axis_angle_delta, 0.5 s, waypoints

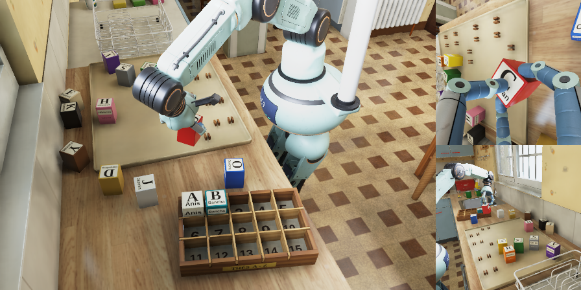R 445 266 173, -33 -54 -78, 49 61 -62, 31, tips 0 -9 137, 30 6 144, -30 4 144. Base. Camera 574 990 764, -20 -70 -68, -96 27 0

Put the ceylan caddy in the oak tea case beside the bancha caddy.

position: -2.6 6.3 0.1; rotation: 0.01 -0.03 1.00 43.4; gripper: 1.6; thumb: 0.0 -0.1 0.0; index: -3.9 -0.5 -1.9; middle: 3.8 -0.5 -1.9
base: 0.0 0.0 0.0
